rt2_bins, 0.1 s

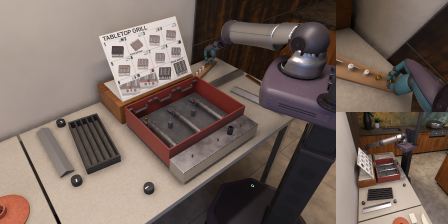R 569 -483 46, 0 0 -100, 97 -25 0, 3, tips 16 36 124, 24 51 125, 6 57 126, -10 41 56, -22 42 51. Base. Camera 57 907 833, 39 -67 -64, -86 -51 1

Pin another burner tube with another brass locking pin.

0 128 128 131 128 128 128 255 128 128 128 128 129 129 128 127 128 128 129 128 128 128 128 128 128 128
